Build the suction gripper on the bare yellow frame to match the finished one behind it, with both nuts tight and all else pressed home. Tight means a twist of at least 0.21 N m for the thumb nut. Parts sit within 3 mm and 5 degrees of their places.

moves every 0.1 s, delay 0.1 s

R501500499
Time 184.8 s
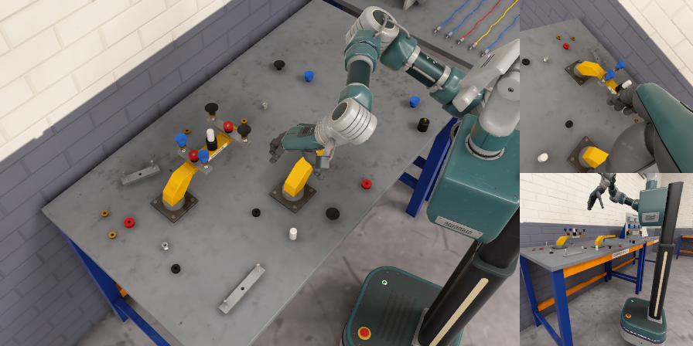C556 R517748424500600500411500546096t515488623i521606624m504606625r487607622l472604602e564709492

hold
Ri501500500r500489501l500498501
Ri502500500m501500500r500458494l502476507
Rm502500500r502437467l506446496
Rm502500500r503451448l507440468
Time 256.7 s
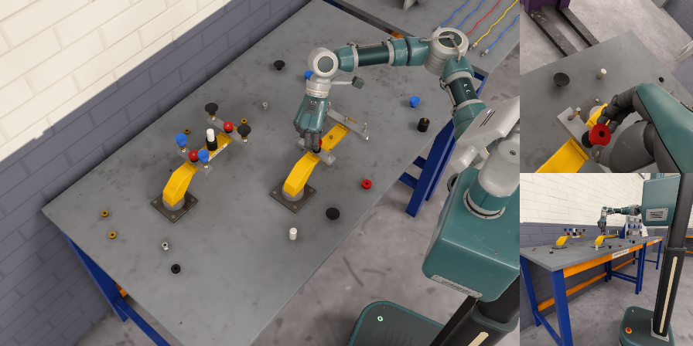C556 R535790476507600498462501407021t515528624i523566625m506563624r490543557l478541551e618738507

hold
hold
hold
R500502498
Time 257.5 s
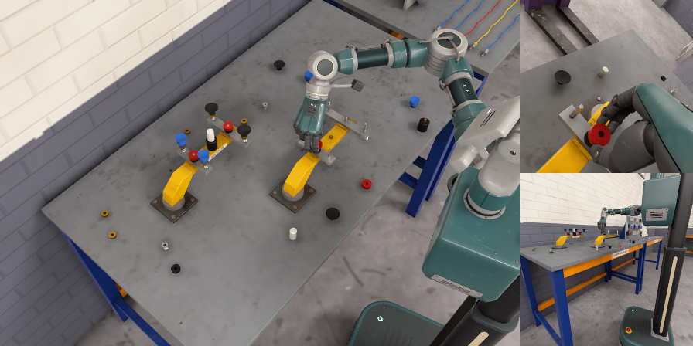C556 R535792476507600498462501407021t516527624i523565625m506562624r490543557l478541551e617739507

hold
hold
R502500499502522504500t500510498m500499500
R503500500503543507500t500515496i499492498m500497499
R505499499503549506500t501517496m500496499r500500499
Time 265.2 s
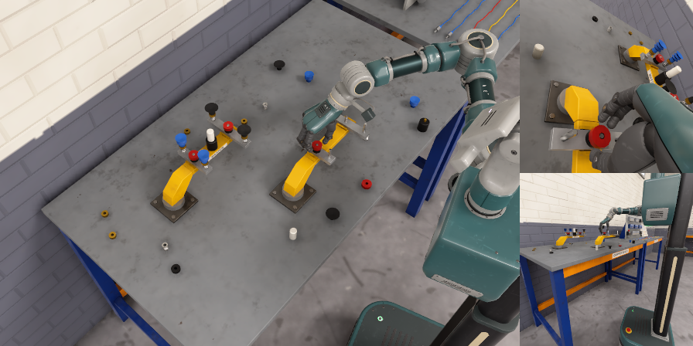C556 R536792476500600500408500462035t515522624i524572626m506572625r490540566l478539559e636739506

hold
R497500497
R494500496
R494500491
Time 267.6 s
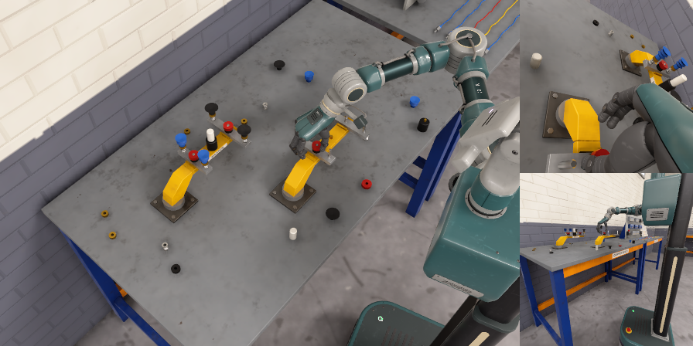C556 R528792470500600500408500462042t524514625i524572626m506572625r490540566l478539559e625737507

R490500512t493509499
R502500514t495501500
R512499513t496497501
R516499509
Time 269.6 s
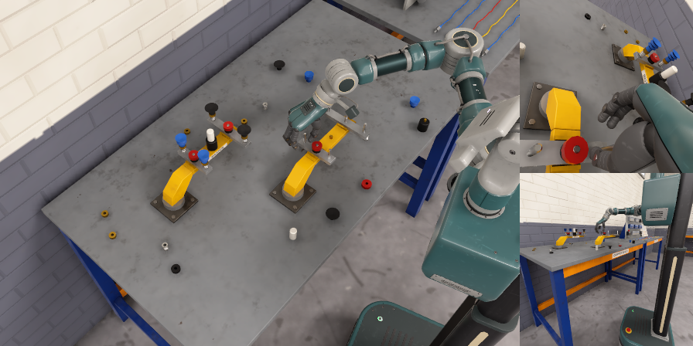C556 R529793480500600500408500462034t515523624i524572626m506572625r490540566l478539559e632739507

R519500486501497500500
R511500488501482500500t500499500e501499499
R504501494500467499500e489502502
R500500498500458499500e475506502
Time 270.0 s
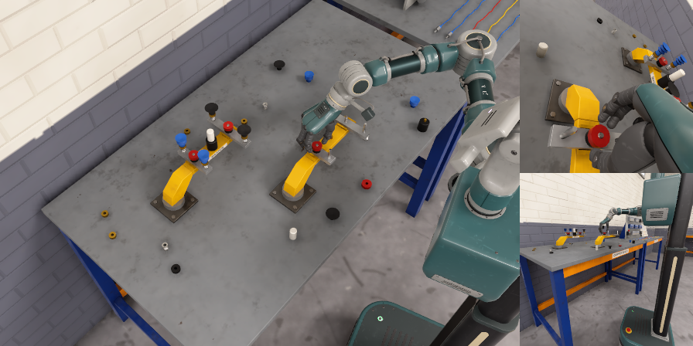C556 R536793476500600501415500447035t515522624i524572626m506572625r490540566l478539559e633740507

R500502498500450499500
R500501498500443500500
R499500497499440500500
R499500497499448500500e451500494
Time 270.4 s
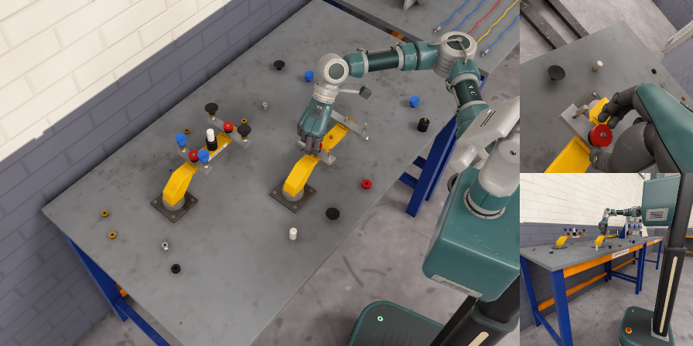C556 R536794476500600501464501407035t515522624i524572626m506572625r490540566l478539559e621742507

R500500498500470500500
R501499499501489500500
hold
hold
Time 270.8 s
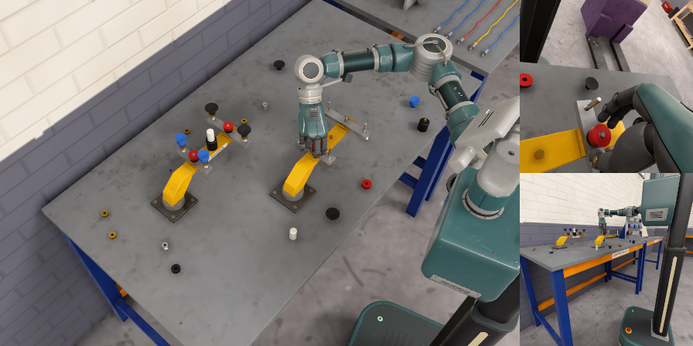C556 R536794476499600500513500401035t515522624i524572626m506572625r490540566l478539559e609742506

R501500499500502499500t500503500i500495500m500497500
R502499499500503500500t500505500i500494500m500496500
R503499499500503500500i500494500m500496500
Rt500504500i500494499m500496500
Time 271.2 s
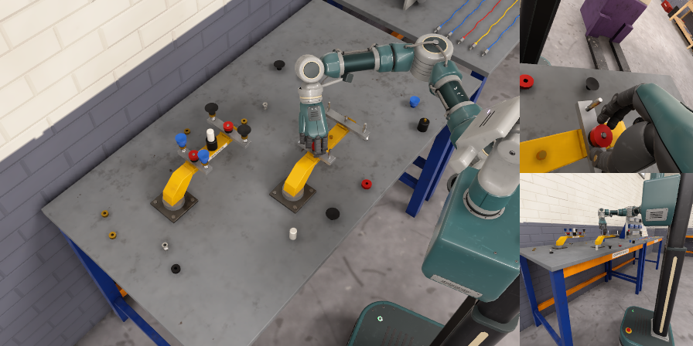C556 R536794476500600500511500401029t515524624i524568626m506569625r490540566l478539559e609742506

Rt500501500i500494499m500496500
Rt500499500i500499500m500498500
R500500499t501514496i498494498m500494497r500501499l501500499
R500500499501502500500t503530490i497487496m499488495r500500497l501500497
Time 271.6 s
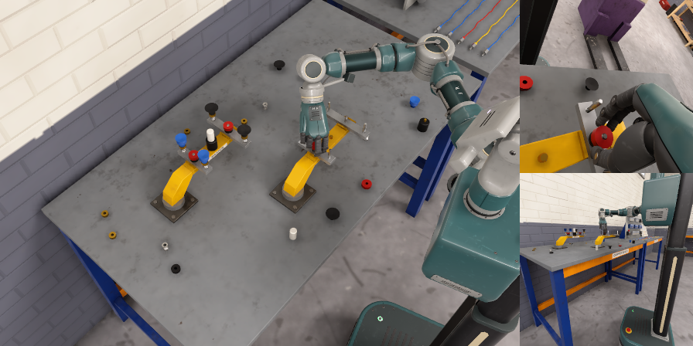C556 R536794476500600500510500400025t515525624i524564626m506566625r490540566l478539559e610742506

R500500499501514500500t505539483i497481493m499483492
R500499499500527500500i497480492r500500497l501500497
R500499498500534501500t505537483i496479492m499482492r500500497l501501497
R500499498500535501500r500500497
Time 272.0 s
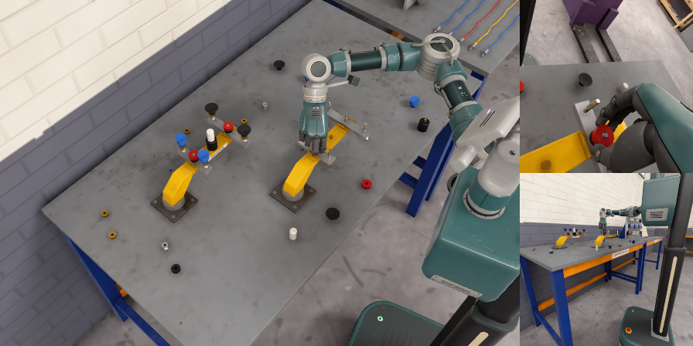C556 R536794476500600500484500401019t513529624i524563625m506565624r490540562l479539556e618742507

R499499498500535500500t507537483m500482492r500500497l500500498e530497501
R498499499500533500500r500500497l500500498
R498499499500521501500
R499499499500508501500
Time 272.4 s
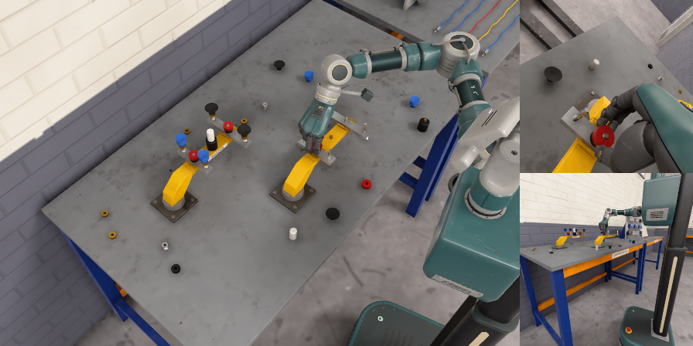C556 R536794476501600500440500420019t510529624i523563625m506564624r491540559l479540553e628742507

Rt512537483r499501499l500501499
hold
R499499499501502500500
R499499499501515500500t513538482r500501499l500501499
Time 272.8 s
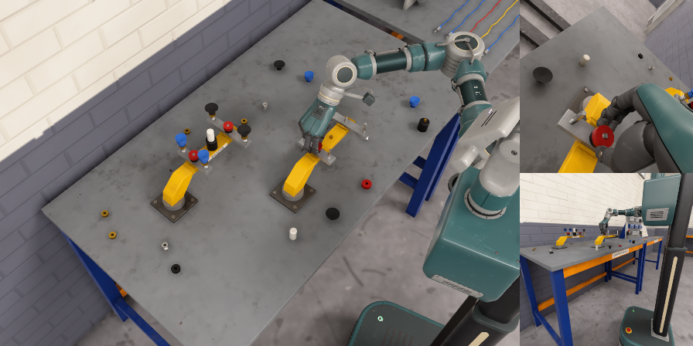C556 R536794476500600500438500422019t510529624i523563625m507564624r490541557l479541552e629742507

R499499500500529500500
R500499500500536501500
R500499500501537501500t513538482r500502499
R500499500501537500500
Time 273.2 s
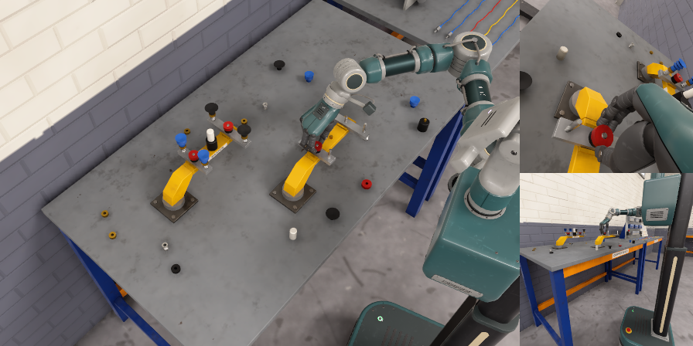C556 R536794476500600500415500447019t510529624i523563625m507564624r490541557l478541551e634741507

R499499500500535500500e506497499
R499499500500523501500t517538482i498479492
hold
Rt520538482i497481492
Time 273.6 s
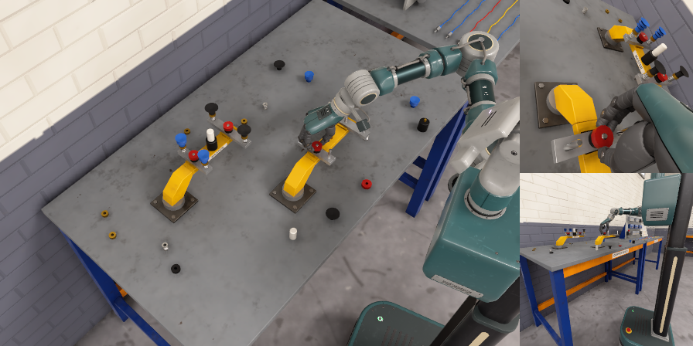C556 R536794476499600500401499489018t506530623i525561625m507564624r490543556l478541551e637741506

hold
Rt515530488i495485494m499488494
Rt505510498i497494499m500497499
R501499498500500499500t499499500i499500500m501502501
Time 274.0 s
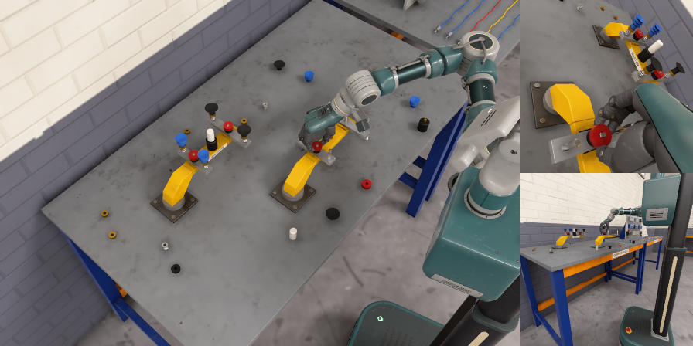C556 R536794476499600500401499490018t508529623i527562625m506562624r490543556l478541551e638741506

Rt499499500i500501500m501502501
R501500498t500498500m501502500
Ri500501499m500503499
Rt502495500i500506500m500506500r500499501l500499501
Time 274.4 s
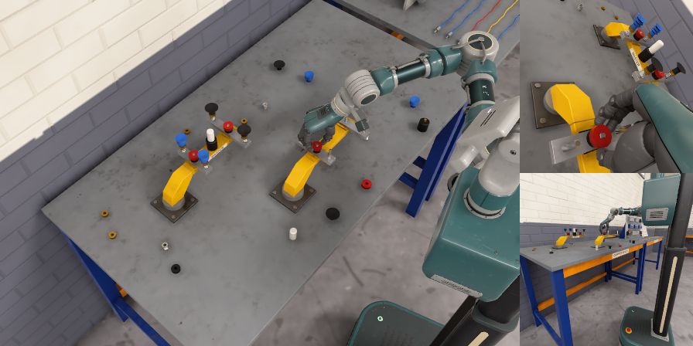C556 R536794476500600500401500489023t507527623i527564626m507565625r490543556l478541551e637740506

Rt506492500i500509499m499510500r500499502l501498503
R500500498500497500500t506495501i498507500m500506501r500498506l501498505
R500500498500484500500i497503500m500501500r500499504
R501499499500469500500t502501500
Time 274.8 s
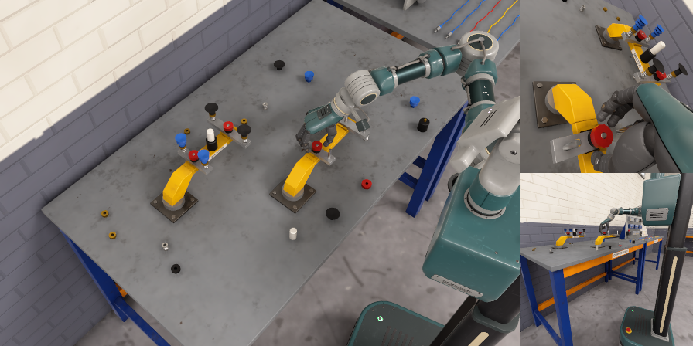C556 R536794476500600500402500480038t513520624i525573625m507574625r490541561l479539555e637741506

R501499499500460500500t502501500i499499500m500498500r500500502l500500502
R500499498500457500500e483500502
R500500497500455500500r500500502l500500502
R500500498500454501500r500500502l500500502
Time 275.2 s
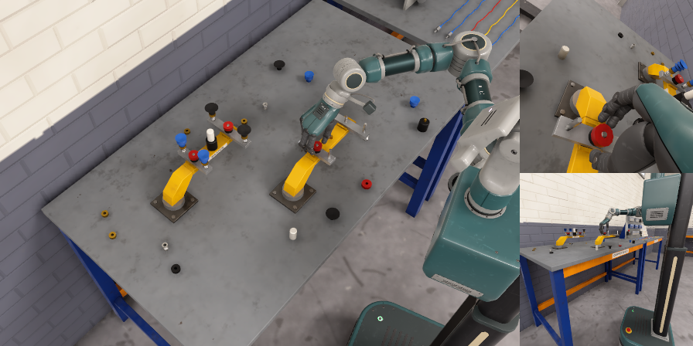C556 R536794476501600500431501428035t515521624i524572625m507572625r490541563l479539558e630741507

R501500498500454501500r500500502e466502500
R501499498500455500500r500500502
R501498498500467500500
R500499499500485500500r500499501
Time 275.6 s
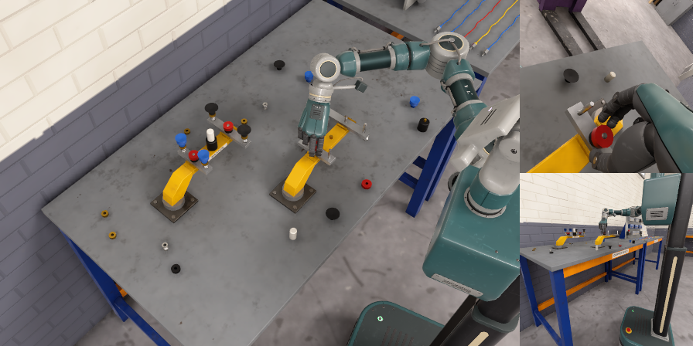C556 R536794476500600499484499401035t515521624i524572625m507572625r490541565l478539559e617742507

hold
hold
R501500499
hold
hold
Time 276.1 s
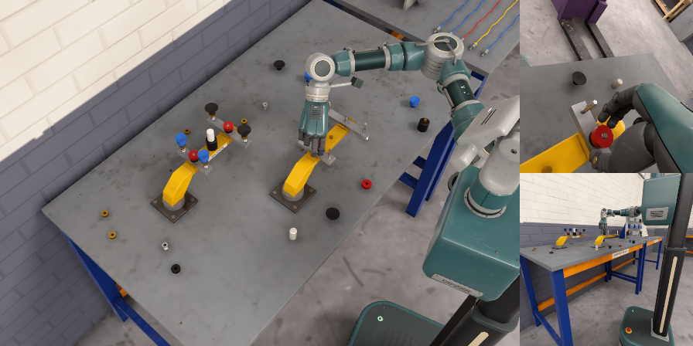C556 R536794476500600499487499401035t515521624i524572625m507572625r490540566l478539559e616742507

R500500499501500500500
hold
hold
R501500498500510500500t500501500
R502499498500518500500t500505500i500496500m500496500
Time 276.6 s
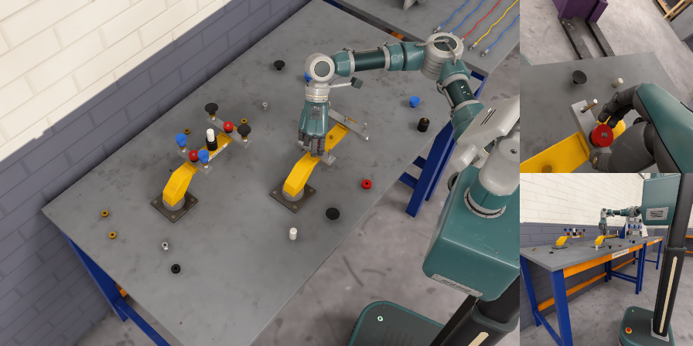C556 R536794476500600500486500401035t515521624i524572625m507572625r490540566l478539559e617742507

R503499498500513500500
R501499498500505500500t500504500i500496500m500495500
Rt500504500i500496500m500495500
Rt500504500i500496500m500495500
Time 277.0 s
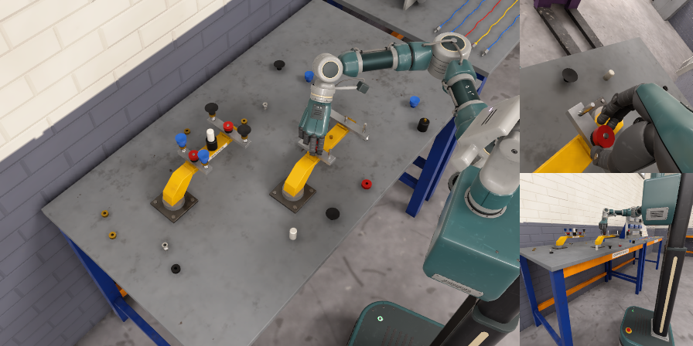C556 R537794476500600500470500405026t515526624i524567625m507567625r490540566l478539559e620742507

Rt500499500i500496500m500501500
R501499498500502500500i500496500
R500500499500514500500t500509498i499497499m499495498e513497500
R500500499500528500500t502524493i498492497m499488496r500500498l501500498
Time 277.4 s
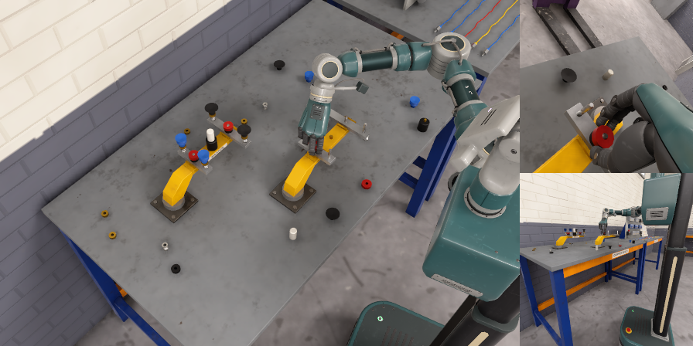C556 R536794476500600500469500405026t515525625i524564626m507567625r490540566l478539559e621742507

R501499499500534501500t502526492i498491497m499488496r500500497
R500499498500533501500t504526491i498489496m499487495r500500497l501501497
R499499499500521501500t507529489i498487496m499484493r500500497
R498499500500509500500t509532486i498487495m499481491r500500497l500500498
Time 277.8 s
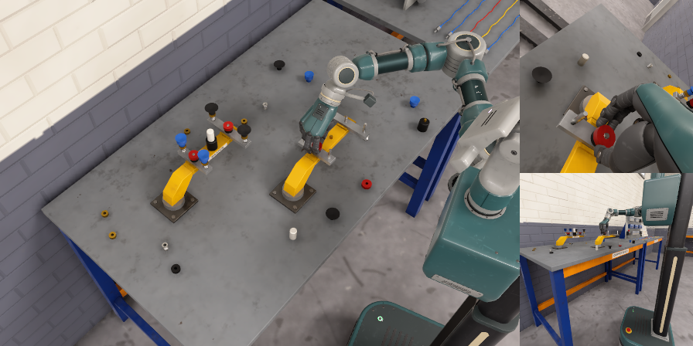C556 R537794475500600500429500430020t510529624i523561624m506566625r490540563l479540556e632741507

Rt511536484i498486495m499479490r500500497l500500498
Rt512538482i497486494m499478489r500500497l500500498
R498498500501502501500r500500497l500501498
R498499500501513500500l500501498
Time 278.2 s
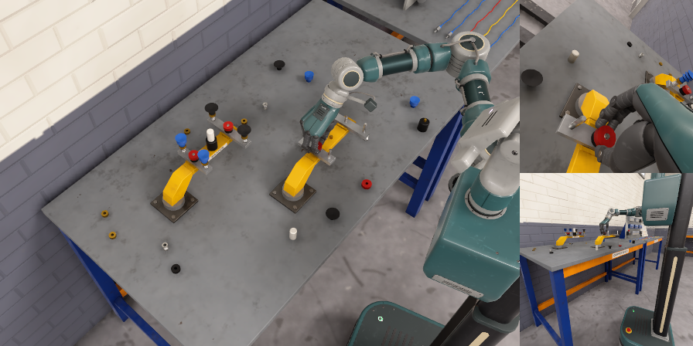C556 R537794475500600499427500432019t510529624i524560624m506566625r491540560l479540554e632741507

R498499501501523500500
R498498501500518501500t514538482r499501499l500501498
R498498501500508501500
Rt517537482r500501499l500501499
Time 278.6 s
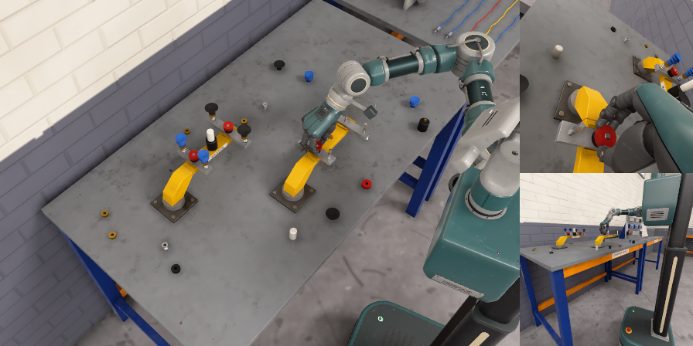C556 R537794475500600500414500449018t507530623i524560624m505566625r490540558l478541552e635741507

hold
Rt514529489i497489496m500483493r500501499
Rt505510498i499496499m500494498r499500500
R498498501501500500500t500499500i500501500m500501500
R498499501t500499500i500501500r500499501
Rt501499500i499502500m500502500
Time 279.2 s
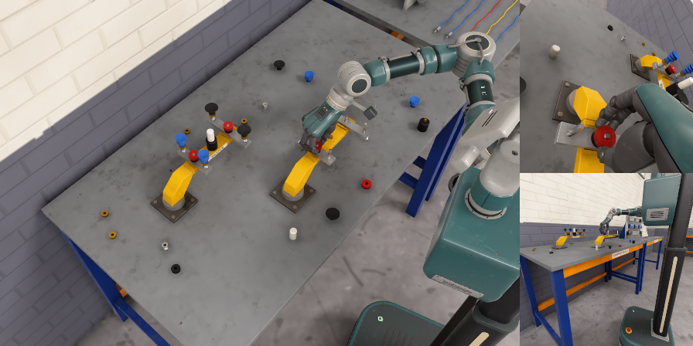C556 R537794475500600500414500450020t507529623i525561624m505567625r490541557l478542551e635741507

Rt501499500i499501500m500503500
Rt501494500i499505500m500506500r500500501l500499501
Rt505492500i499508500m501506500r500499503l501498503
R501498498t506495500i499509500m501502500r500501505l501498506
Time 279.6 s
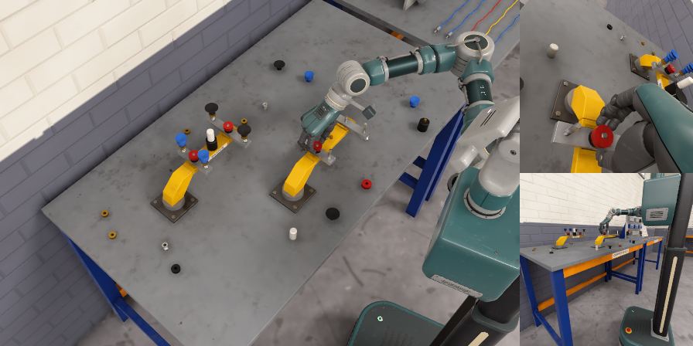C556 R536794476500600500413500450030t508524624i524567625m505571625r490540558l478541551e635741507

R501491498i500504500m501500500r500500504l500499503e503496500
R500482498t503501501m501499500l500500502e502494500
R498471498500499500500r500500502l500500502e499492500
R496462497500497500500r500500502e495490500
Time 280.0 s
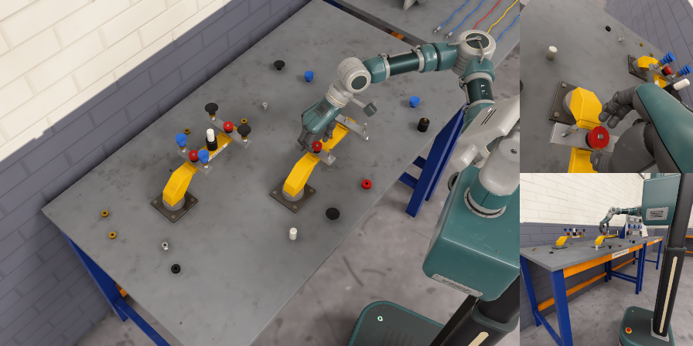C556 R536789476500600500414500450037t514521624i524573625m506573625r490540562l478540556e635739507

R492458496500493500500r500500502
R489460495500491500500r500500502l500500502
R489468496500493500500r500500502
R492477497500496500500
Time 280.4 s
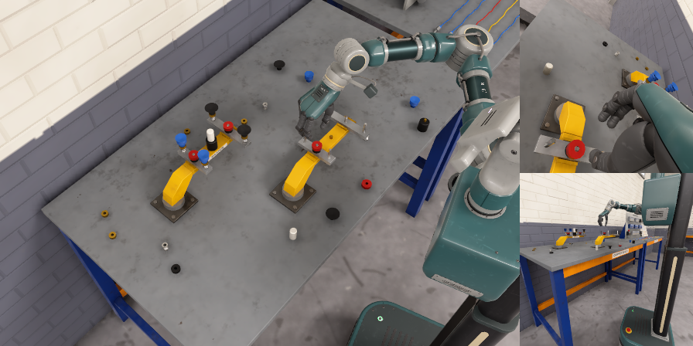C556 R533774475500600500418500443036t515521625i524573625m506572625r490540565l478540558e630735507

R496488497500498500500
hold
hold
R501500499
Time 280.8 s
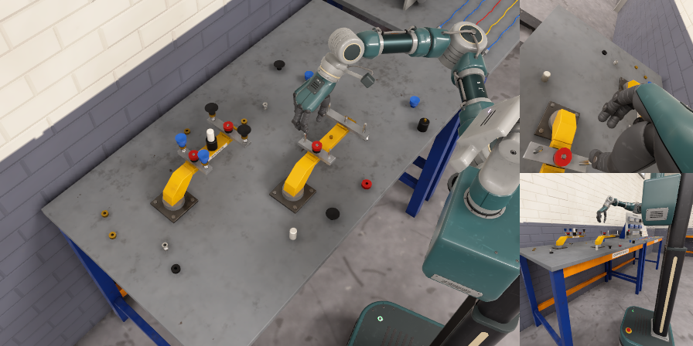C556 R530768474500600500420499439036t515521625i524573625m506572625r490540566l478540559e627733507

hold
B505501500
B512501500
B521501500
B529501501
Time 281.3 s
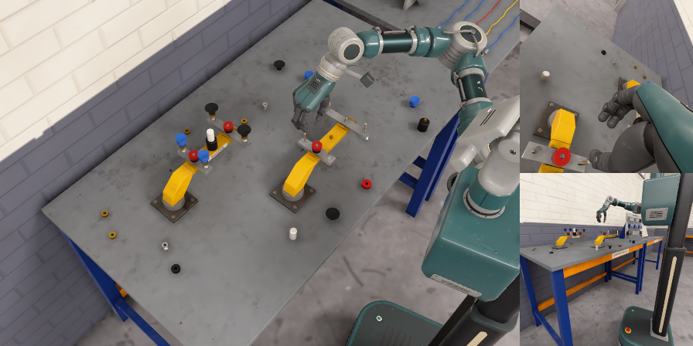C556 R528768475499600500420499440036t515521625i524573625m506572625r490540566l478540559e622733508

B537502501
B543503501
B548503501
B551503501
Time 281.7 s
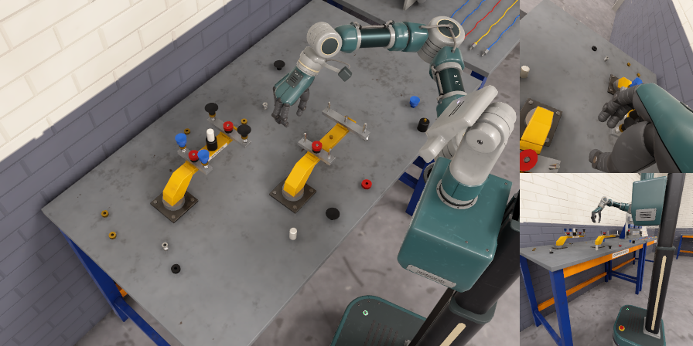C556 R515768481500600500420499439036t515521625i524573625m506572625r490540566l478540559e611733513

B553503501
B554504501
B554504501
B552503501
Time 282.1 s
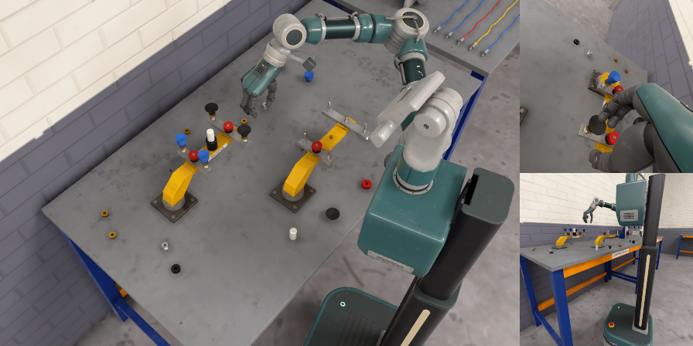C556 R494768490500600500421500439036t515521625i524573625m506572625r490540566l478540559e590733522

B548503501
B543502500
B537502500
B530502500
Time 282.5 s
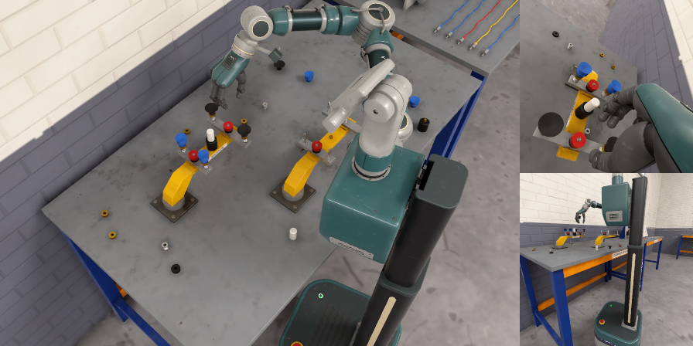C556 R473768499500600500421500439036t515521625i524573625m506572625r490540566l478540559e567733532

R501499498 B522502501
B514501500
hold
hold
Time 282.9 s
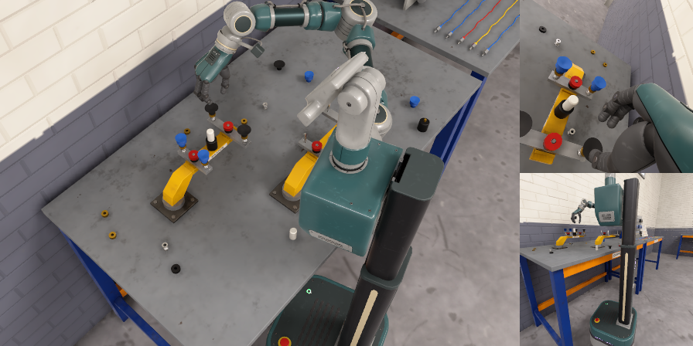C556 R465768502500600500421500439036t515521625i524573625m506572625r490540566l478540559e561733534

hold
hold
hold
hold
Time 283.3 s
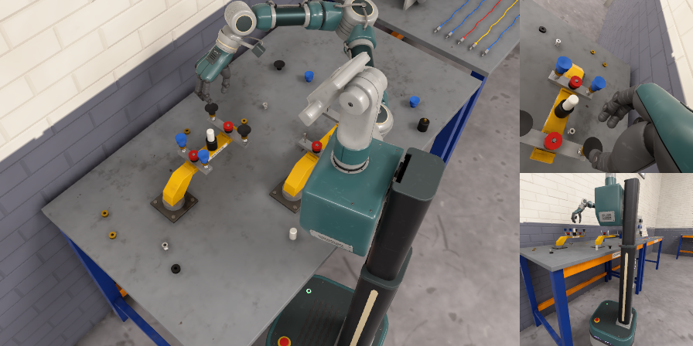C556 R466768502499600500421499439036t515521625i524573625m506572625r490540566l478540559e561733534

hold
hold
R493499497498497498500t500504500i500499501m500497500
R485500495495493495500t500506500i500496501m500495500
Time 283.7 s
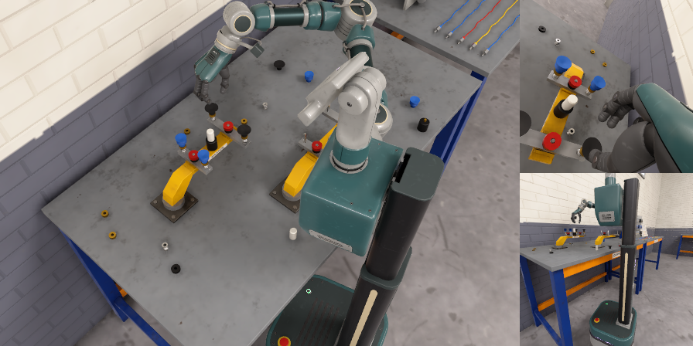C556 R465768502500600500421500439036t515521625i524573625m506572625r490540566l478540559e561733535

R475501493490487490500i500495500m500495500
R470501493487482487500t500504499i500497499m500498499
R468502492487479484500t501511497i499494498m500495498r500500498l501500499
R470505491488478482500t500499500i500499500m500499500r499500500l501499500
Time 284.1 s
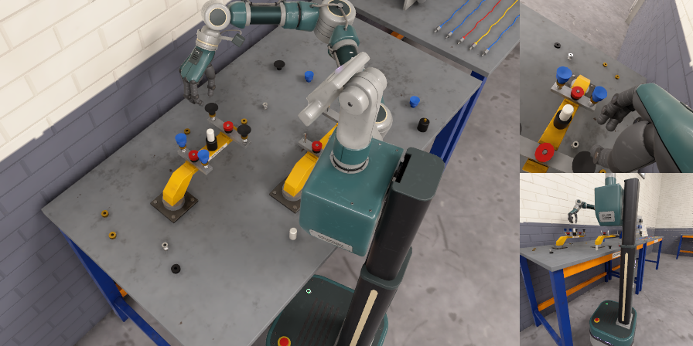C556 R456768500513598488433500426025t515527624i524568625m506567625r490540566l478540559e543733533

R473512491489479482500t500497501m500501501r500500501
R476519492491482484500m500502501r500500501l500500501
R486529495495489490500e454514472
R496537497499495496500t500499500
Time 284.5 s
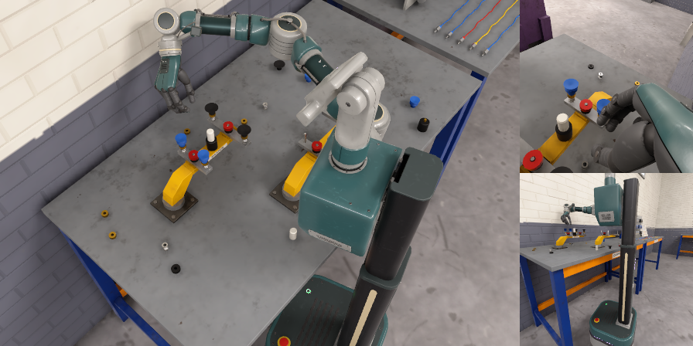C556 R444774496544587480460499408024t515528624i524567625m506567625r490540566l479539559e509738518

R502540500
R502541500
R500541499
R500541498e496519496
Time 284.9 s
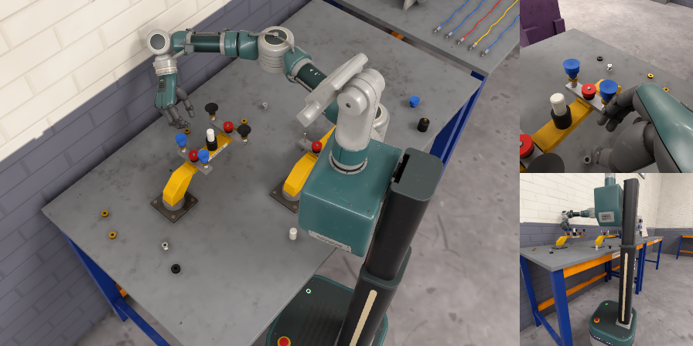C556 R444792496546586481462500407025t515527624i524567625m506567625r490540566l479539560e508747517

R500539498e497517495
R501536498e495517494
R501529499e497515494
R500521499e497511494
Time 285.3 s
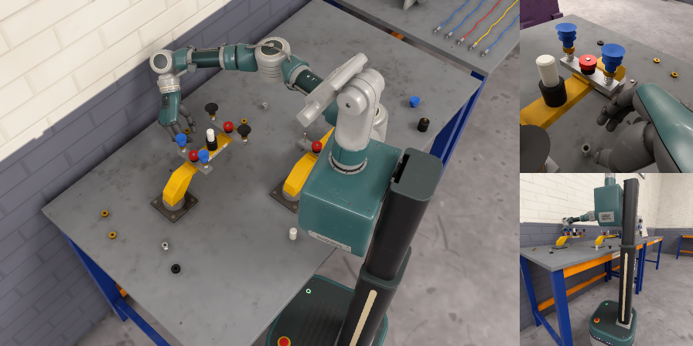C556 R444806496547586481462500407025t515527624i524567625m506567625r490540566l479539560e507752516

R500511498
R501503498
hold
hold
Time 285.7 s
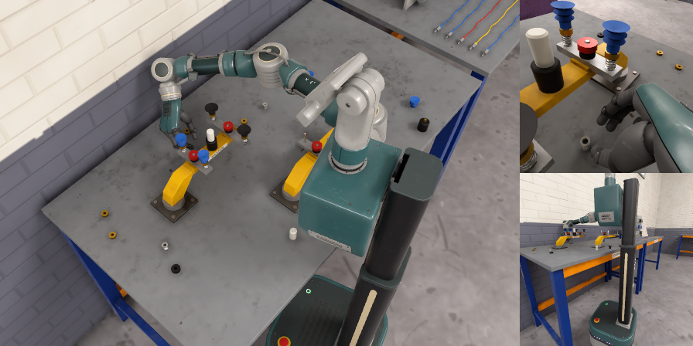C556 R444812496546587481462500407025t515527624i524567625m506567625r490540566l479539560e506755515

hold
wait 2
R501498498
hold
hold
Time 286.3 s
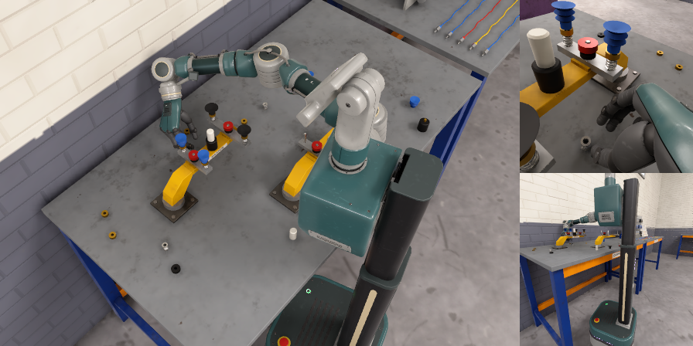C556 R444812496546587481462500407025t515527624i524567625m506567625r490540566l479539560e506755515

hold
R504505497
R507511496
R509515496
R509516496
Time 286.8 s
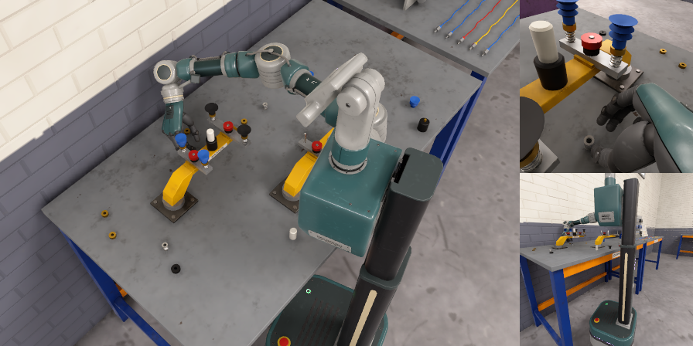C556 R446815495546587481462500407025t515527624i524567625m506567625r490540566l479539560e507756516

R509515496
R507512496
R506509497
R504506498
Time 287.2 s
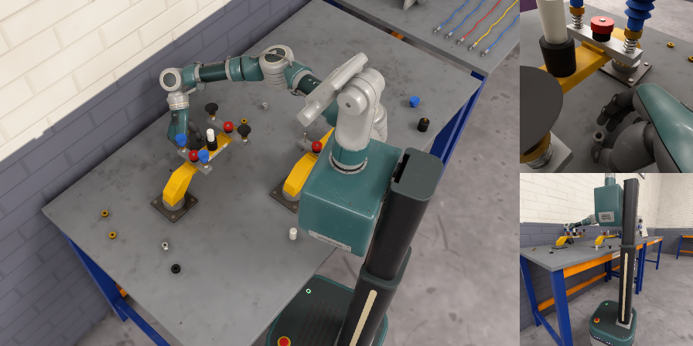C556 R449822494546587481462500407025t515527624i524567625m506567625r490540566l479539560e510760517

hold
R501500498
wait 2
Rt500503500i500498500m500498500
Rt500505500i500496500m500495500
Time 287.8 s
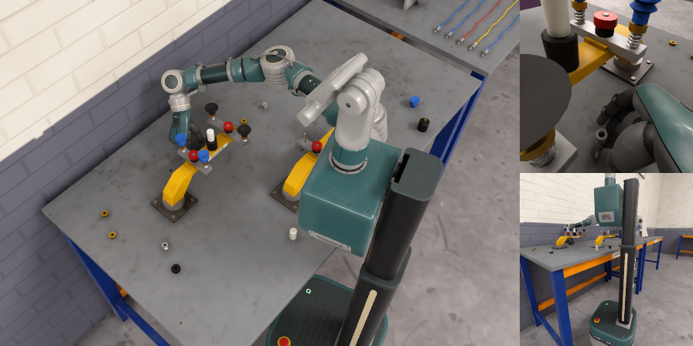C556 R450822494546587481462500407024t515527624i524566625m506566625r490540566l479539560e511760518

Rt500505500i500496500
Rt500504500i500496500m500495500
Rt500504500i500495500m500495500
Rt500504500i500495500m500495500
